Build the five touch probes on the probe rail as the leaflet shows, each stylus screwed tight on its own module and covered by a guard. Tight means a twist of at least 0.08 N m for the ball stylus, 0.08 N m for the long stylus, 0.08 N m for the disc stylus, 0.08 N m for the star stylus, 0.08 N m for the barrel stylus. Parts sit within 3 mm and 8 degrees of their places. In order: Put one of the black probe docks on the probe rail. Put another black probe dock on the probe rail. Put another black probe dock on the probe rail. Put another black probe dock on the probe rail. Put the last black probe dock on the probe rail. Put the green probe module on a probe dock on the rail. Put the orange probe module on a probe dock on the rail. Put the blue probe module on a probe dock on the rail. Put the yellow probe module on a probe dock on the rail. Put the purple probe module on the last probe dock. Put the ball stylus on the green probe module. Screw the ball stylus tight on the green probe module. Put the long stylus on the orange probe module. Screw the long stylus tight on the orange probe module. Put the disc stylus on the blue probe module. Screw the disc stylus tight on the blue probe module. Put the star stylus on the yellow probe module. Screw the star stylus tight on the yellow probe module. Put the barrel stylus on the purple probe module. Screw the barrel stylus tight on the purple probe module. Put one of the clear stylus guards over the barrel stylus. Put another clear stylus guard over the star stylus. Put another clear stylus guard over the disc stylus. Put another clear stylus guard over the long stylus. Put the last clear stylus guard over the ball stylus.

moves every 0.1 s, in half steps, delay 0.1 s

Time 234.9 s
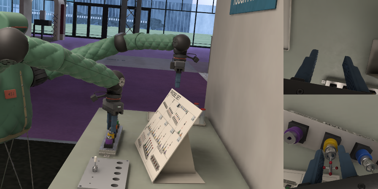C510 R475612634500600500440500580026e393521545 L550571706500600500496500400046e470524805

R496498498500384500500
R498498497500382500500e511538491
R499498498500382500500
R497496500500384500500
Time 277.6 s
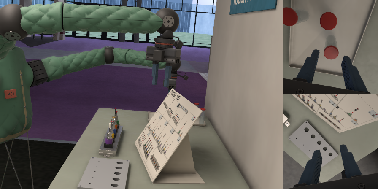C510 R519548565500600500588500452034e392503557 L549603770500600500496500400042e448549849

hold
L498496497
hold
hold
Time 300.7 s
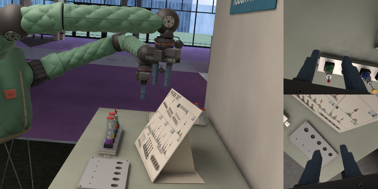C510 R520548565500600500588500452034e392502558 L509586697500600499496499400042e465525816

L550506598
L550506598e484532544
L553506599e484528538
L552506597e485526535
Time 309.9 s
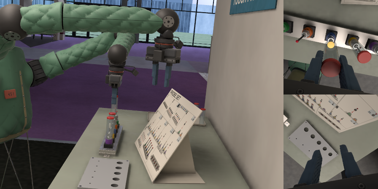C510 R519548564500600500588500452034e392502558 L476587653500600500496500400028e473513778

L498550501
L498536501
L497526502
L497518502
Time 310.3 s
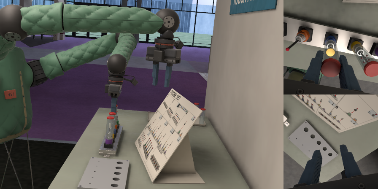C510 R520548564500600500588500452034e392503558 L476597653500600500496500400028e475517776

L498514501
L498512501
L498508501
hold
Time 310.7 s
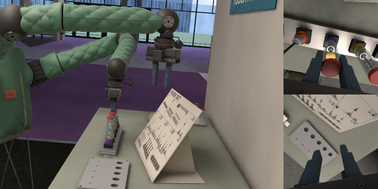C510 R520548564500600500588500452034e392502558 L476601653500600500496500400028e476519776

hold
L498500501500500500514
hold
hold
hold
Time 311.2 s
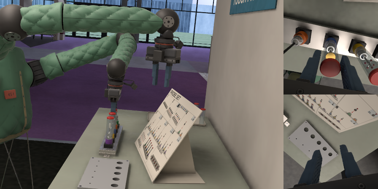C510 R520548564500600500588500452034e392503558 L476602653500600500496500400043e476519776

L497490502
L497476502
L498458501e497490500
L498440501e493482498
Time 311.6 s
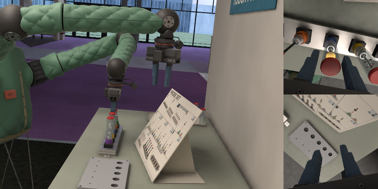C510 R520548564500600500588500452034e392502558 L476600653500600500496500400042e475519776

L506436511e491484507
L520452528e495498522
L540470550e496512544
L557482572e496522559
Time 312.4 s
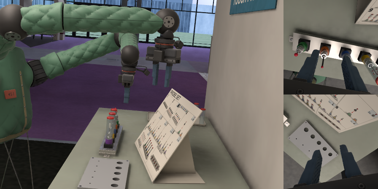C510 R520548565500600500588500452034e392502558 L491587671500600500496500400042e470518795

L570498588e491532556
L570498588e491532550
L572500591e490532549
L571502589e491530543
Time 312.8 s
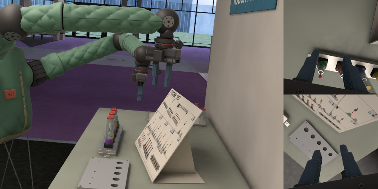C510 R520548565500600500588500452034e392503558 L506587689500600500496500400042e467524810

L570502588e491530537
L573502588e493530533
L571502586e494528531
L570504588e494524525
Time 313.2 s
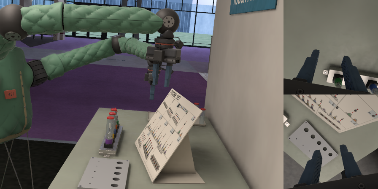C510 R520548565500600500588500452034e392503558 L522588708500600500496500400042e463529821

L570504588e496526521
L569504586e500526516
L570504588e502524512
L570506588e503522508
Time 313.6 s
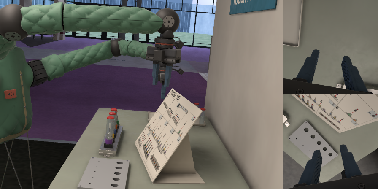C510 R520548565500600500588500452034e392503558 L537590726500600500496500400042e460534828

L569506586e505522503
L571506586e508516497
L570506585e509514493
L570506585e514518489
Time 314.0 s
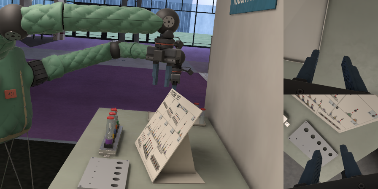C510 R520548565500600500588500452034e392503557 L552592744499600500496500400042e459538832

L570508588e517520486
L569510586e519516479
L569510586e523516474
L569510583e526518469
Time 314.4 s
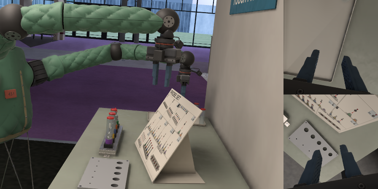C510 R520548565500600500588500452034e392502557 L567594762499600500496500400042e460541832

L568514582e530520464
L568516582e536524456
L562518578e538524452
L552518566e540524450
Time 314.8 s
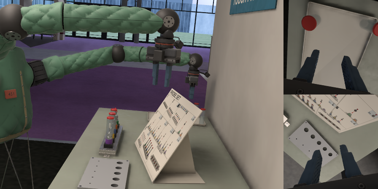C510 R520548565500600500588500452034e392503557 L582598780499600500496500400042e464544828

L537516547500500497500e532518457
L521512524e527518463
L507506509
L500502503
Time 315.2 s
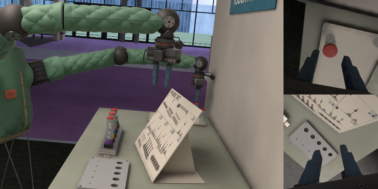C510 R520548565500600500588500452034e391502557 L591602791500600499496499400042e467546824

hold
hold
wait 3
L498494497
L496492495
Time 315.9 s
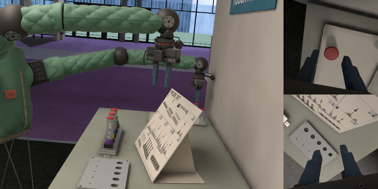C510 R520548565500600500588500452034e391503557 L592603791500600500496500400042e467547824

hold
hold
L497496500
L497498500
L497514500
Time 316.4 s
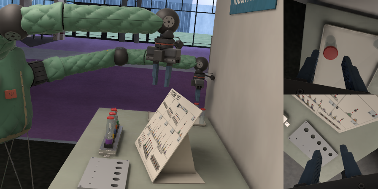C510 R520548565500600500588500452034e391503557 L592603791500600500496500400042e467547824

L494534499
L496550501
L497554500
L498538497e521522475
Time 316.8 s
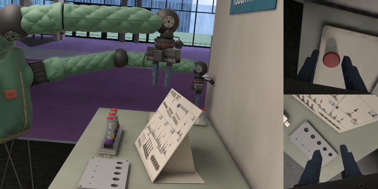C510 R520548565500600500588500452034e391503557 L592611791500600500496500400042e467550824

L496518495500500500500
hold
hold
hold
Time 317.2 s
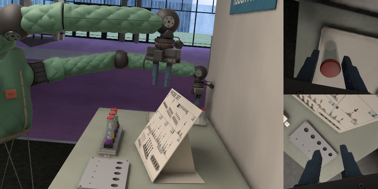C510 R520548565500600500588500452034e391502557 L592615791500600500496500400042e468552825

L497496500500500500460
L497496500500500500460
L497496500500500500460
L497496500500500500466
hold
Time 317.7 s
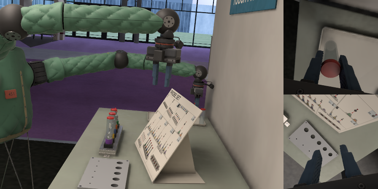C510 R520548565500600500588500452034e391502557 L592616791500600500496500400029e468552824

hold
L496488498
L496476498
L492454496
L484428487
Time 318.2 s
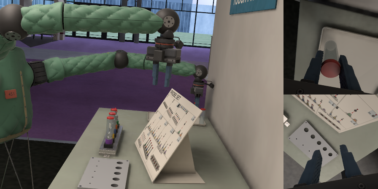C510 R520548565500600500588500452034e391502557 L592614791500600500496500400029e468551824

L471410470e502468486
L450412450e498464494
L436424436e490470503
L429438426e489478506
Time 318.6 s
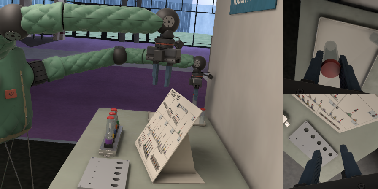C510 R520548565500600500588500452034e391502557 L586599785500600500496500400029e465544827

L426450423e492482503
L422458419e494484502
L418464417e497488500
L418468417e499488496
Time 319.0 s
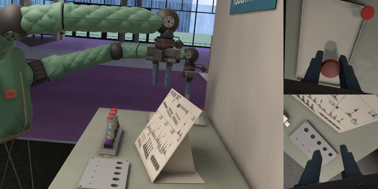C510 R520548565500600500588500452034e392503557 L572588770501600500496500400029e459539832

L417472415e501486492
L417474412
L419478414
L419482414
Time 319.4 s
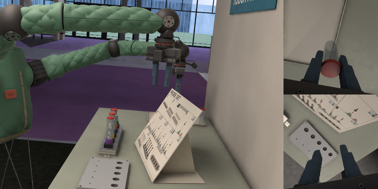C510 R520548565500600500588500452034e392503557 L555583753501600500496500400029e457536834

L419484414e513484477
L419486414e515478470
L415486412e515480470
L416488414e518486468
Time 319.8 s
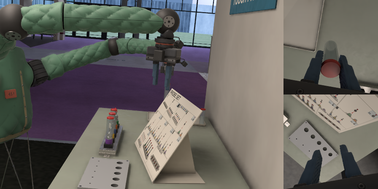C510 R520548565500600500588500452034e392502557 L539580736500600500496500400029e456532833

L417488415e520484464
L419492414e520482461
L419492414e522480454
L417492412e524478450
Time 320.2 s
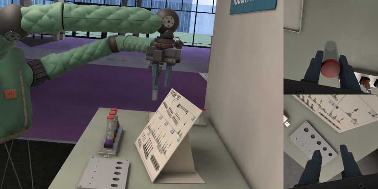C510 R520548565500600500588500452034e392502558 L522578718501600500496500400029e458528828

L417492415e524478447
L416494414e525476442
L416494414e526476436
L419496414e526476433
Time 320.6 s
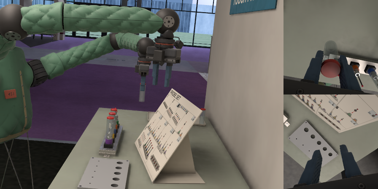C510 R520548565500600500588500452034e392502558 L505578701500600500496500400029e461522820

L419498414e527476428
L418498417e525476426
L425498422e524480427
L432498431e520484433
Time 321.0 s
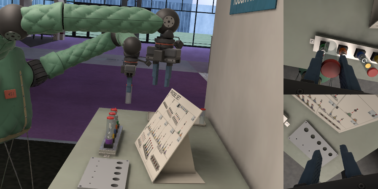C510 R520548565500600500588500452034e392502558 L489578683500600500496500400029e464516808

L446500446e518490442
L464498465
L481498482
L491498495
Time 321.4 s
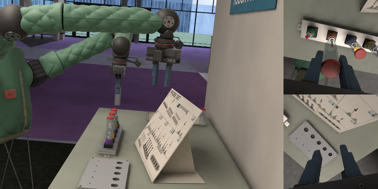C510 R520548565500600500588500452034e392502558 L478578672500600500496500400029e466512798

hold
hold
hold
hold
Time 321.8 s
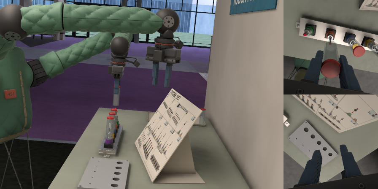C510 R520548565500600500588500452034e392502558 L477578671500600500496500400029e466512797

L498498501
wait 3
L497510502
L497524502
L497544502
L498554501e517524486
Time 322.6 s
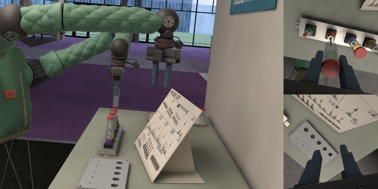C510 R520548565500600500588500452034e392502558 L477581671500600500496500400029e467513797

L498562501
L497560500
L496548501
L497534500
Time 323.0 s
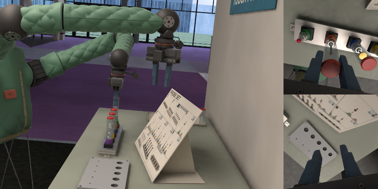C510 R520548565500600500588500452034e392502558 L477594671500600500496500400029e470518796

L498522501
L498518501
L498516501
L497512500
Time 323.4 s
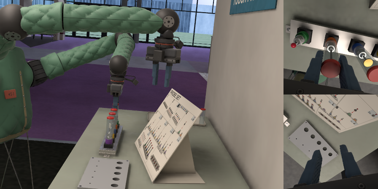C510 R520548565500600500588500452034e392502558 L477600671500600500496500400029e471521796

L497506500
hold
hold
L498500501500500500514
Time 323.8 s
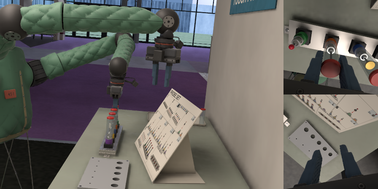C510 R520548565500600500588500452034e392502558 L477602671500600500496500400029e472521795

hold
hold
hold
L497490500e503498490
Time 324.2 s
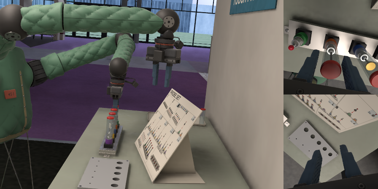C510 R520548565500600500588500452034e392503558 L477602671500600500496500400043e472522795

L497476500
L498456501
L501436504
L517428515e489484509
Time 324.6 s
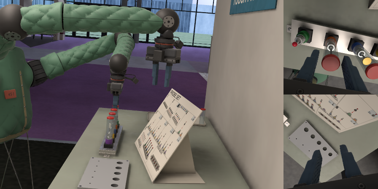C510 R520548565500600500588500452034e392502558 L477596671500600500496500400043e471519796

L541430529502500499500e488490520
L563446547e489504532
L577464559500500497500e493518539
L588478565e496524539
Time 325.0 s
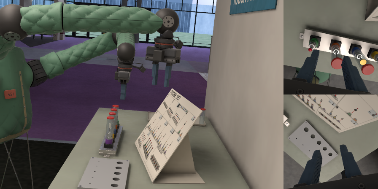C510 R519548565500600500588500452034e392503558 L487584678501600500496500400043e467516802

L592488567e497528535
L592494567500500497500e498528530
L592498567e500528526
L591500566502500496500e503528520
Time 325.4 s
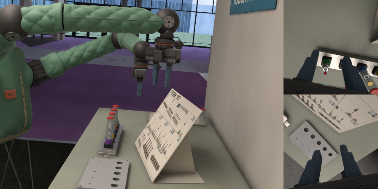C510 R520548565500600500588500452034e392503558 L506582692502600500496500400043e465521811

L588502563501500494500e505528516
L588506563e506526511
L588508565e506526508
L591510566500500497500e508526504
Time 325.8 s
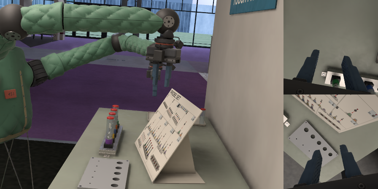C510 R520548565500600500588500452034e392502558 L525583706504600500496500400043e464526818

L589510564501500494500e510524500
L588512563e513524494
L589512564e515524490
L589514564499500496500e519522485
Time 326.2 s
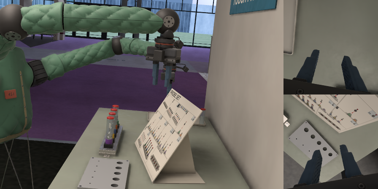C510 R520548565500600500588500452034e392503558 L545587719506600500496500400043e464530821

L589516564501500494500
L587516564
L588518563
L587520561500500497500e527524466
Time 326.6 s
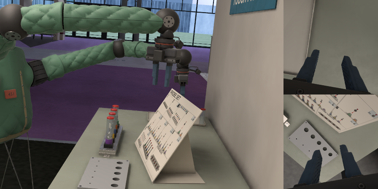C510 R520548565500600500588500452034e392502557 L564591733507600500496500400043e466534820

L587522561501500494500e529522462
L585522562e532526457
L583524559e535532451
L576524554e536530446
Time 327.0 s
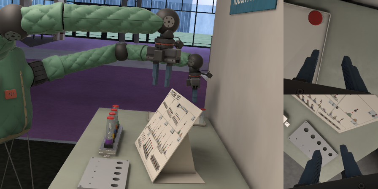C510 R520548565500600500588500452034e392502557 L583596746509600500496500400043e469538816

L566524545500500497500
L547522534
L527516517
L511506507
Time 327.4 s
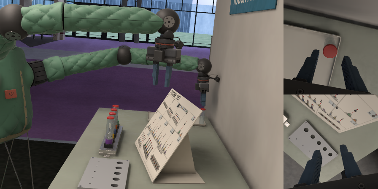C510 R520548565500600500588500452034e391502557 L595602755509600500496500400043e474543810

hold
L497498500
hold
hold
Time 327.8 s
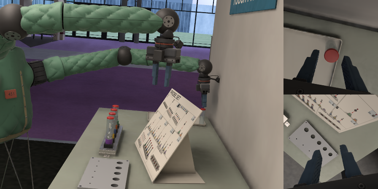C510 R520548565500600500588500452034e391502557 L596603756510600500495500400043e474544809

hold
hold
L495494497
hold
hold
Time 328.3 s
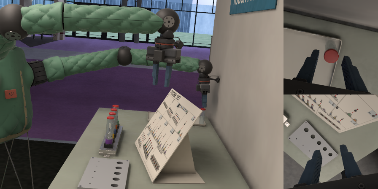C510 R520548565500600500588500452034e391502557 L596603756510600500496500400043e474544809

hold
L496514498
L496536498500500497500
L496552498
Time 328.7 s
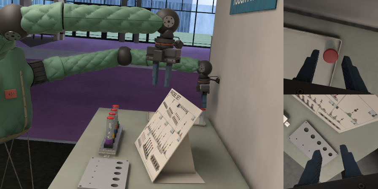C510 R520548565500600500588500452034e391502557 L596605755510599500496500400043e474545810

L496550498e515528480
L496534498
L496516498
hold
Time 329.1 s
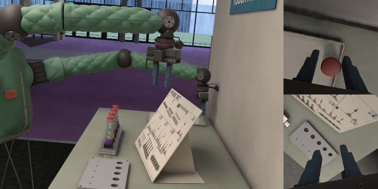C510 R520548565500600500588500452034e391502557 L596615755511599500496500400043e475548811

hold
L497494500500500500460
L497496500500500500460
L497496500500500500460
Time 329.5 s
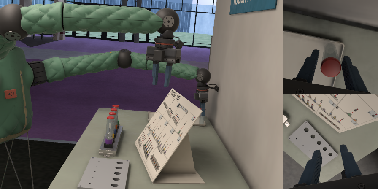C510 R520548565500600500588500452034e391502557 L596615755511599500496500400041e475549811

L497496500500500500470
L497492500
L496482498
L495466497
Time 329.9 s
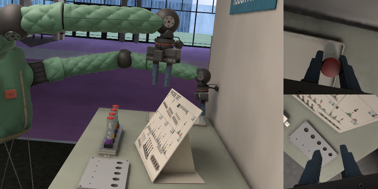C510 R520548565500600500588500452034e391502557 L596615755511599500496500400028e475549811

L484442492
L469424484e498472488
L446418471
L428424460
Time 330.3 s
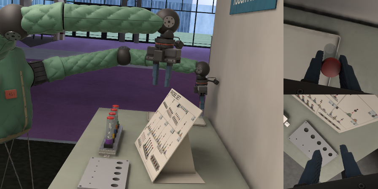C510 R520548565500600500588500452034e391502557 L592603753511599500496500400028e473544812

L414438453
L410448449
L408456448e486482514
L405462445e486480511
